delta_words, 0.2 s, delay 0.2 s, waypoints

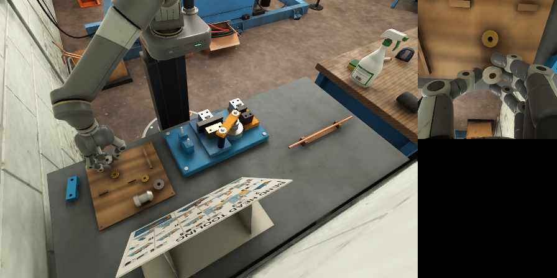R -353 683 403, 0 100 0, -88 0 -47, 32, tips 0 -20 172, 30 14 174, 0 35 179, -30 15 174. Base. Camera 729, 2 81 59, 100 -2 0

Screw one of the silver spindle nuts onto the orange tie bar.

R right 61 up 51 away 20 ccw 10 close 14t500505500i500503502m500481496r500503502 B500500500
